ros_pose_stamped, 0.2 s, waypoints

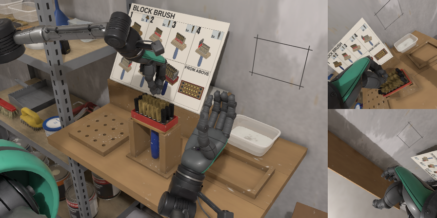R 456 -311 354, 0 0 100, 100 0 0, 74, tips 15 2 124, 21 91 125, 4 92 125, -13 93 121, -28 94 107. L 578 -47 257, 0 0 -100, -100 -1 0, 0, tips 16 -44 124, 24 -51 125, 5 -47 123, -10 -43 56, -22 -42 51. Base. Camera -27 -575 692, 66 54 -53, 63 -78 -1
right_pose: {position: {x: 0.4563, y: -0.3110, z: 0.3544}, orientation: {x: 0.000, y: 0.001, z: -0.706, w: 0.708}}
right_gripper: {position: 0.0744}
right_thumb: {thumb_x: 0.0149, thumb_y: 0.0020, thumb_z: 0.1240}
right_index: {index_x: 0.0214, index_y: 0.0912, index_z: 0.1251}
right_middle: {middle_x: 0.0039, middle_y: 0.0915, middle_z: 0.1251}
right_ring: {ring_x: -0.0127, ring_y: 0.0925, ring_z: 0.1214}
right_little: {little_x: -0.0279, little_y: 0.0940, little_z: 0.1075}
left_pose: {position: {x: 0.5776, y: -0.0467, z: 0.2569}, orientation: {x: -0.712, y: 0.702, z: -0.001, w: 0.001}}
left_gripper: {position: 0.0000}
left_thumb: {thumb_x: 0.0160, thumb_y: -0.0436, thumb_z: 0.1240}
left_index: {index_x: 0.0243, index_y: -0.0505, index_z: 0.1255}
left_middle: {middle_x: 0.0055, middle_y: -0.0469, middle_z: 0.1230}
left_ring: {ring_x: -0.0098, ring_y: -0.0435, ring_z: 0.0557}
left_little: {little_x: -0.0219, little_y: -0.0418, little_z: 0.0512}
base: {forward: 0.0000, left: 0.0000, turn_left: 0.000}

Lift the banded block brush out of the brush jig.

right_pose: {position: {x: 0.4563, y: -0.3106, z: 0.3541}, orientation: {x: -0.001, y: -0.004, z: -0.711, w: 0.703}}
right_gripper: {position: 0.0576}
right_thumb: {thumb_x: 0.0730, thumb_y: 0.0596, thumb_z: 0.1044}
right_index: {index_x: 0.0245, index_y: 0.1301, index_z: 0.1090}
right_middle: {middle_x: 0.0039, middle_y: 0.1269, middle_z: 0.1212}
right_ring: {ring_x: -0.0147, ring_y: 0.1155, ring_z: 0.1174}
right_little: {little_x: -0.0319, little_y: 0.1040, little_z: 0.1025}
left_pose: {position: {x: 0.5773, y: -0.0469, z: 0.2569}, orientation: {x: -0.712, y: 0.702, z: -0.001, w: 0.001}}
left_thumb: {thumb_x: 0.0162, thumb_y: -0.0532, thumb_z: 0.1204}
left_index: {index_x: 0.0224, index_y: -0.0451, index_z: 0.1237}
left_middle: {middle_x: 0.0053, middle_y: -0.0456, middle_z: 0.1225}
left_ring: {ring_x: -0.0099, ring_y: -0.0431, ring_z: 0.0556}
left_little: {little_x: -0.0213, little_y: -0.0410, little_z: 0.0518}
base: {forward: 0.0000, left: 0.0001, turn_left: 0.000}
